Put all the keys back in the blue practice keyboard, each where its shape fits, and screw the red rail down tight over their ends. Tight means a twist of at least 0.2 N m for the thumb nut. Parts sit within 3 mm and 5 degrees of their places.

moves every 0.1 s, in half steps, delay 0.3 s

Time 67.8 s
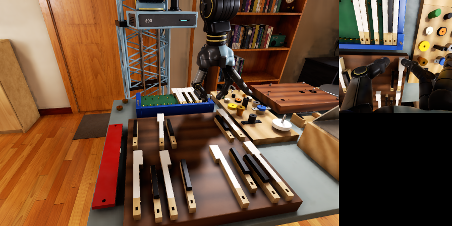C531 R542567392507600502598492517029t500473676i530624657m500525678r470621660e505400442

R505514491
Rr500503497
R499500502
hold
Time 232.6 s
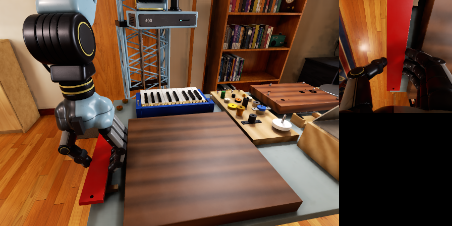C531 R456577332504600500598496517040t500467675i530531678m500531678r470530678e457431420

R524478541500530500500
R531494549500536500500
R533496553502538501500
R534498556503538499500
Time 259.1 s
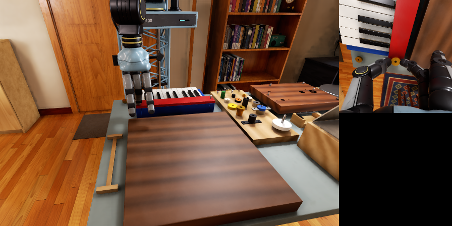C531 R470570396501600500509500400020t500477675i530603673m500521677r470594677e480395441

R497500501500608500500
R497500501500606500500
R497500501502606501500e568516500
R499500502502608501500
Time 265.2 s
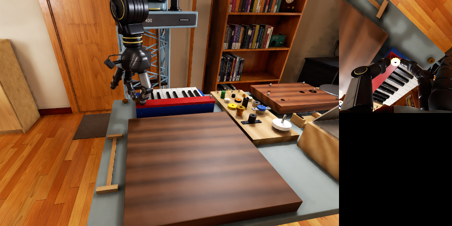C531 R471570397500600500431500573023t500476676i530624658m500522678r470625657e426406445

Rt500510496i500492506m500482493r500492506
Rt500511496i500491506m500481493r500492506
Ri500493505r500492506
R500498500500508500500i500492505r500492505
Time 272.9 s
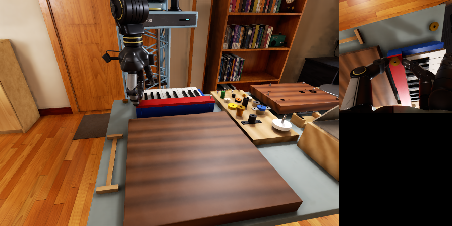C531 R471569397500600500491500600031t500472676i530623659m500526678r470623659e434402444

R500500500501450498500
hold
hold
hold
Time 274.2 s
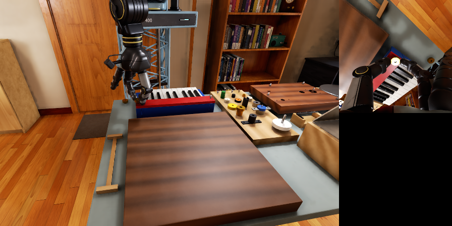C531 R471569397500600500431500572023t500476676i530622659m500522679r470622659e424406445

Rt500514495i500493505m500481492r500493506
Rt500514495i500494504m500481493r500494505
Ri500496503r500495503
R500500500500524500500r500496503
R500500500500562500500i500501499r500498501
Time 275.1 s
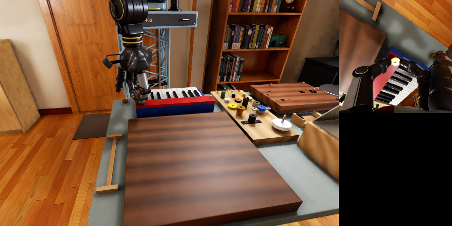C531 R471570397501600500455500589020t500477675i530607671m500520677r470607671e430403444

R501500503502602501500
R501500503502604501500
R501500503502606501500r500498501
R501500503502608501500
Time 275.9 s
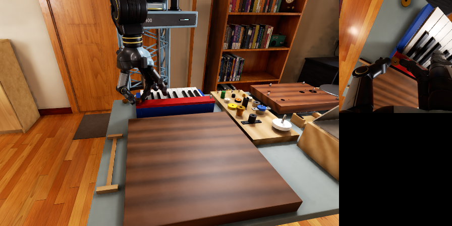C531 R471570396501600500588499548020t500477676i530603673m500520677r470602673e454396442

R503500502502608501500
R502500501502608501500
R502502501502606501500
R502502501500606500500
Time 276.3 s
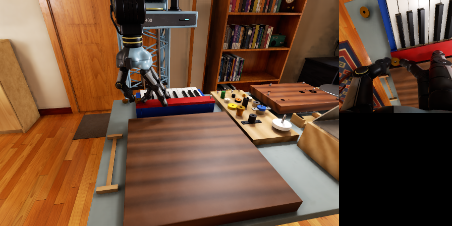C531 R471570396501600500598499480020t500477676i530603673m500520678r470601674e462395442

R502500501500608500500
R502500501502608501500
R502502501502608501500
R502502501502608501500e561506500
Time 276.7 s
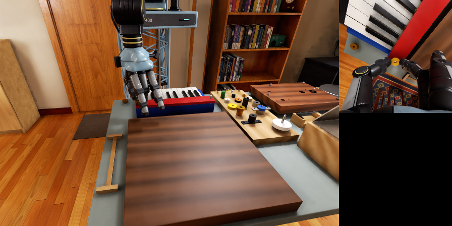C531 R471570396501600500554500416020t500477676i530603673m500520678r470600674e472394442

R500500500500608500500
R501500498499606502500
R500502500502606501500
R500502500502608501500
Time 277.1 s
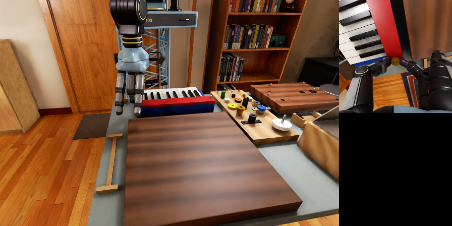C531 R471570396501600500476500403020t500477676i530603673m500520678r470600674e483395441

R498502499499608502500
R498500499499608502500
R498500499500608500500
R498502499500606500500
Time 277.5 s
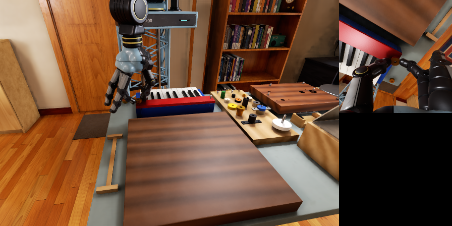C531 R471570397501600501413501450020t500477676i530603673m500520678r470600675e495397441

R498502499501602503500
R497502498501598503500
R496500500499594502500
R496500500500570500500
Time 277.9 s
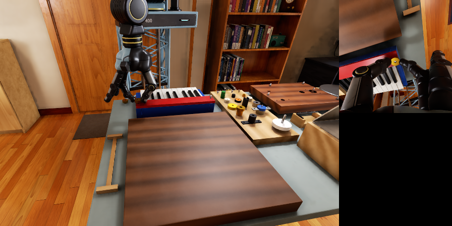C531 R471570397501600500407501537020t500477676i530603673m500520678r470600675e511402442

R496502500500532500500
hold
R496500500
Rm500482493r500498500
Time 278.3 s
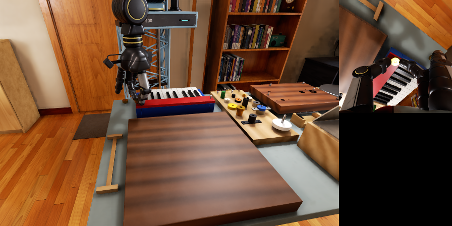C531 R471570397501600500441500580020t500477676i530603673m500520678r470600675e518405442

Rt500506498i500502499m500491497r500499500
Rt500499500i500501500m500499500r500501500
Rm500501500
Rt500499500
Ri500499501m500501500
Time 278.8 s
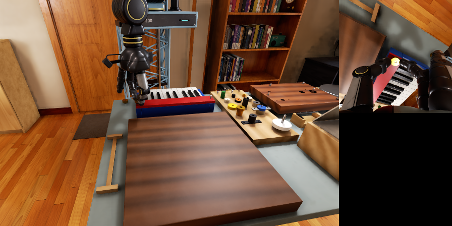C531 R471570397500600500443500582021t500477676i530603673m500521678r470598675e518405443

Rt500499500i500501499m500502500r500503498
Rt500497500i500502499m500504500
Rt500496500m500503500
Ri500502499
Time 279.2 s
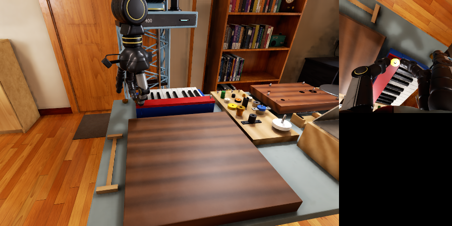C531 R471570396500600500443500582024t500475676i530603673m500522678r470600675e518405442

Rt500499500i500507495r500508495
R500500500500476500500i500513491r500514490
R502500501500438500500i500509493r500515490
R500498500500414500500i500513489m500501500r500513490e463482499
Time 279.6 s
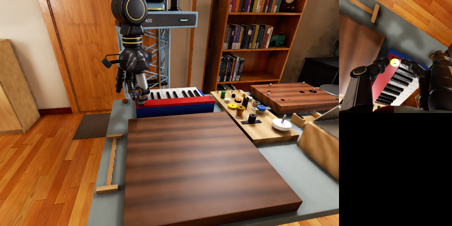C531 R471570396500600500443500582031t500471676i530606672m500525678r470603673e518405442

R502500501500404500500r500508494
R503500499500402500500i500511491r500504497
R500500500501398498500i500508494r500505496
R500500500501394498500i500508493r500503497
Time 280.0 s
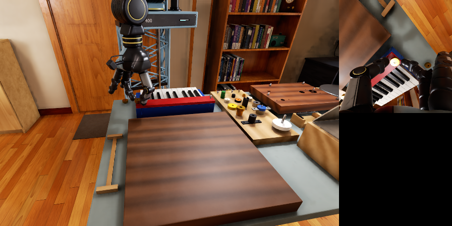C531 R471570397500600500416500555031t500471676i530613666m500526678r470620661e513403442

R500500500500392500500i500503497
R500500500500392500500r500501498
R502498501501394498500r500504497
R500498500501394498500
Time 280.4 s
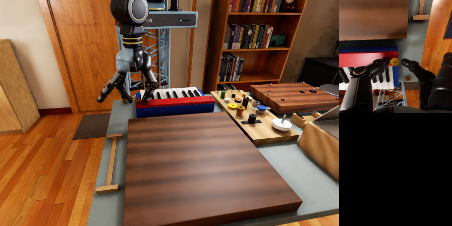C531 R471570396500600500404500472031t500471676i530624658m500526678r470623659e498398442

R500500500499392497500r500503497
R500500500499392497500
R500500500500394500500
R500500500500394500500
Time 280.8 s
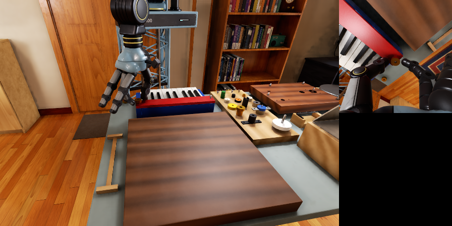C531 R471570396500600500445500416031t500471676i530624657m500526678r470624658e489396441

R502500501500394500500
R499498502501394498500
R500498500501394498500
R500500500498394499500
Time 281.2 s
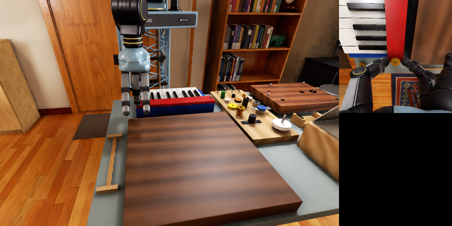C531 R471570396500600500523500403031t500471676i530624657m500526678r470625657e478395441

R500500500498394499500
R500500500500394500500e454504502
R500500500501392498500
R502500501501392498500
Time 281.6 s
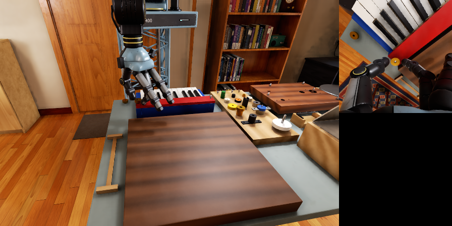C531 R471570397500600500590500457031t500471676i530624657m500526678r470625657e465394442

R500500500498394499500e451506503
R502500501498394499500
R502500501499394497500
R498500499501394498500
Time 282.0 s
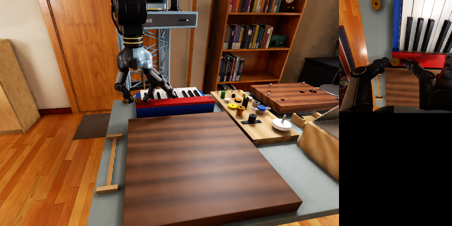C531 R471570397500600500596500527031t500471676i530624657m500526678r470625657e456396442

R498500499498394499500
R503500499498394499500e450516505
R502500501498398499500
R500500500498402499500
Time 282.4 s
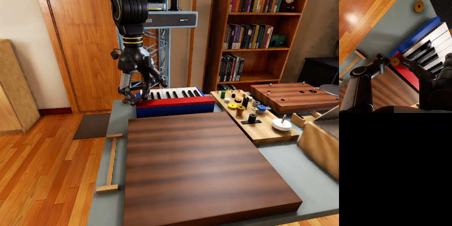C531 R471570396500600500539500592031t500471676i530624657m500526678r470625657e441399443

R499500502500404500500
R502500501500406500500
R503500499498432499500
R500502500498470499500
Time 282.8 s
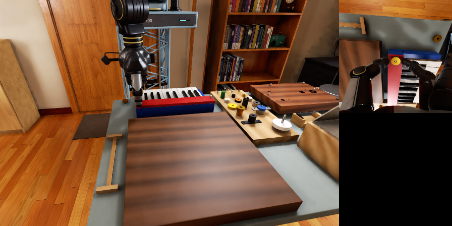C531 R471570396500600500473500596031t500471676i530624657m500526678r470625657e433402444

R500500500500494500500
hold
hold
hold
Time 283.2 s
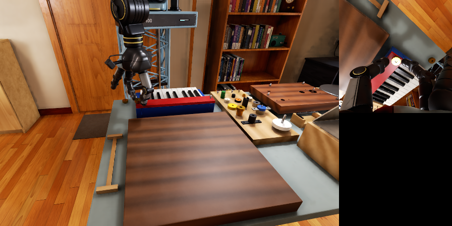C531 R471570396500600500431500572031t500471676i530624657m500526678r470625657e426406445

Rt500504500m500496500
Rt500507500m500493500
Rt500510500m500490500
Rt500502499i500499501m500495498r500499501
Rt500507497i500495505m500486494r500494505
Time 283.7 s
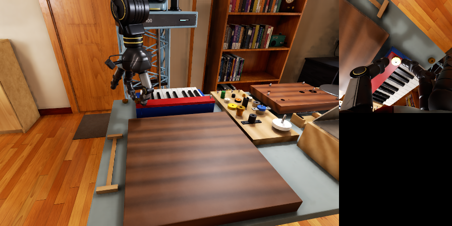C531 R471570396500600500431500572028t500473676i530624657m500525678r470625657e426406445

Rt500514493i500493506m500474488r500493506
Rt500518492i500492506m500471486r500492506
Rt500519492i500492506m500469486r500492506
Ri500492506r500492506
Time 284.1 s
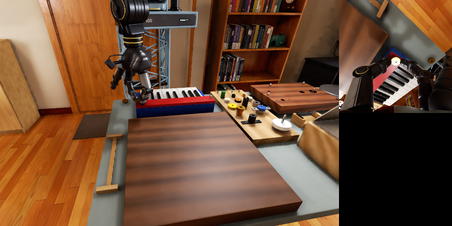C531 R471570397500600500431500573022t500477676i530623659m500522678r470623658e426406445

Ri500492505r500492505e482508503
Ri500492505r500492505
Ri500492505r500492505
R500498500500524500500i500492505r500492505
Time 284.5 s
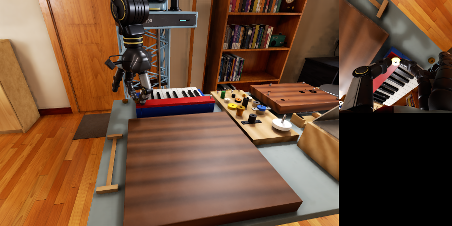C531 R471570397500600500431500573019t500478675i530612667m500521677r470612667e425407445

R500498500500562500500i500493504r500492505
R502498501500588500500
R502498501500598500500
R500498500502600501500
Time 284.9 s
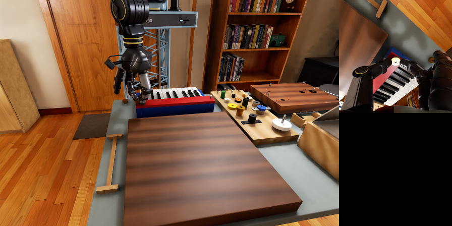C531 R471570397500600500436500577019t500478675i530603673m500521677r470603672e425407445

R500498500502600501500i500498501
R500498500502602501500
R499498502502606501500
R499498502502608501500
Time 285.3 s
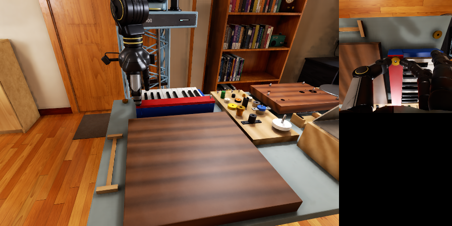C531 R471570396500600500509500600019t500478675i530599675m500521677r470598676e438401443

R501498503502610501500
R501498503502610501500
R499498502502608501500
R499500502500608500500
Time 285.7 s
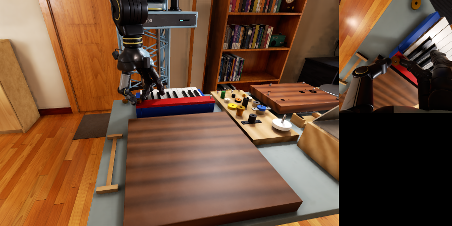C531 R471570396500600500571500571019t500478675i530597676m500520677r470598676e447398443

R499500502500610500500
R502498501502610501500
R502498501502608501500
R500498500502608501500
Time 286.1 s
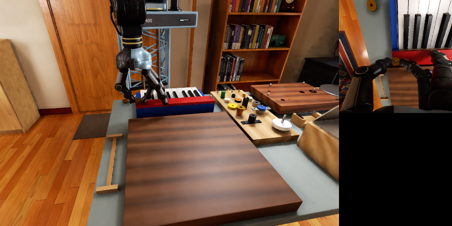C531 R471570396501600500600499497019t500478675i530597676m500520677r470598676e458395442

R499498502502608501500
R499498502502608501500
R500498500500608500500
R500498500499602502500
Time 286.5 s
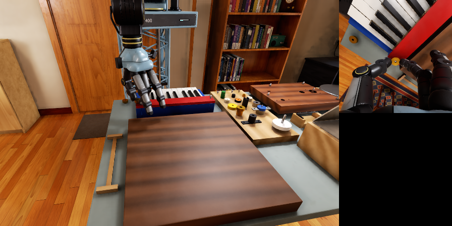C531 R471570396500600500566500425019t500478675i530597676m500520677r470598676e469395441

R500498500499564502500
R500498500500522500500
R500498500500502500500
hold
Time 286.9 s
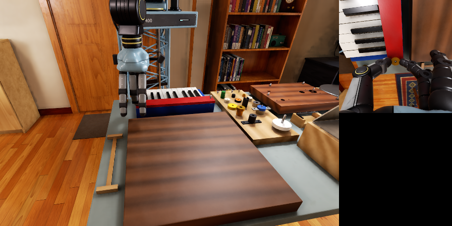C531 R471570397500600500493500400019t500478675i530597676m500520677r470598676e479395441

hold
hold
hold
R503498499500508500500
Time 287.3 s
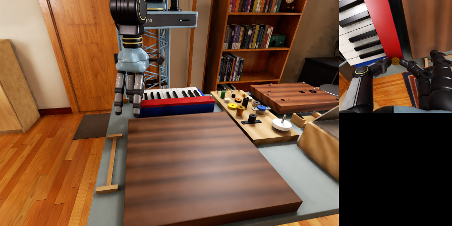C531 R471570397500600500483500401019t500478675i530597676m500520677r470598676e481395441

R502498501500546500500
R502498501500586500500
R502498501500606500500
R500498500500602500500
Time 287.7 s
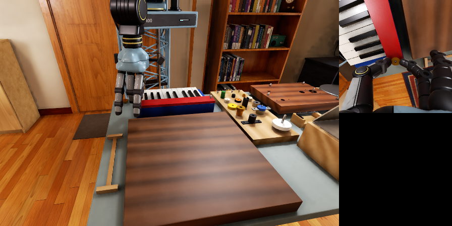C531 R471570397500600500481500402019t500478675i530597676m500520677r470598676e481395441

R499500502500564500500
R501500498499524502500
hold
hold
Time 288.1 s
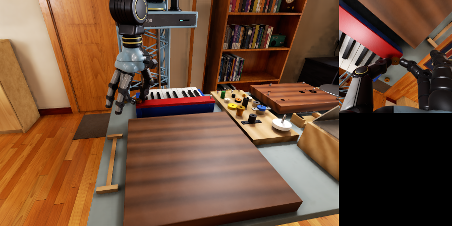C531 R471570397501600500424501435019t500478675i530597676m500520677r470598676e489396441

R501502498500500500500
hold
hold
Rt500510497m500485495
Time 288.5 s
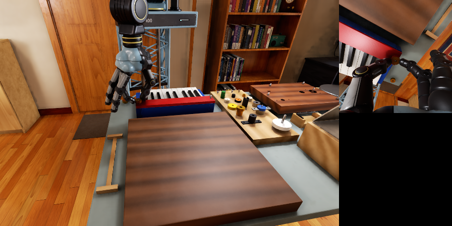C531 R471570397500600500417500444018t500478675i530597676m500520677r470598676e491396442

Rt500499500m500499500
Rm500501500
hold
Rt500499500
Rm500500499
Rt500495500i500502499m500504500r500502499
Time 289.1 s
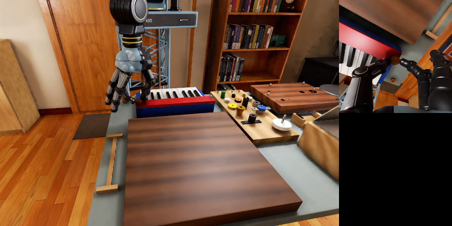C531 R471570397500600500417500444023t500476675i530597676m500522678r470598676e491396442

Rt500494500i500514492m500506500r500514492
Rt500494500i500520487m500506500r500516491
Rt500498500i500519487m500503500r500514491
R500490500i500513490r500508494
R499474502i500509493r500505496
R487468520500492500500r500505496
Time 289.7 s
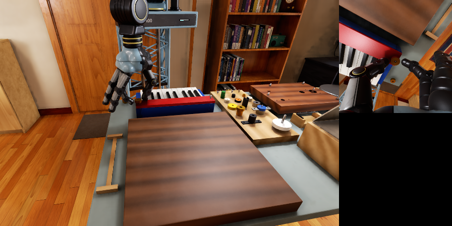C531 R471570397500600500417500444034t500470675i530612667m500528677r470612668e491396441

R469474551500480500500t500500501r500505496
R450486577500470500500i500501499r500505496
R443494589500466500500r500505496
R443500594503464499500r500505495
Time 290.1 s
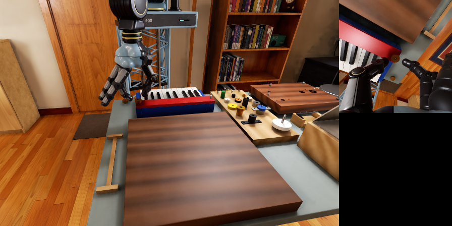C531 R469565400500600500420500440035t500470675i530624658m500528678r470617664e488391446

R443502594503462499500
R451514580501468498500i500502498r500505496
R466534556500478500500
R481554531502488501500r500505496
